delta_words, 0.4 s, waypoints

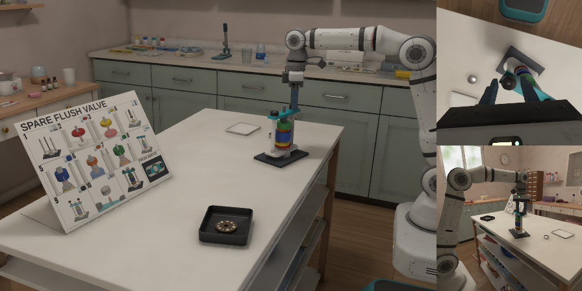R 267 410 1491, 1 100 0, -11 0 -99, 45. Base. Camera 597, 0 35 93, 100 0 0

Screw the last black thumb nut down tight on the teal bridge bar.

R left 1 up 1 away 1 ccw 10 B500500499
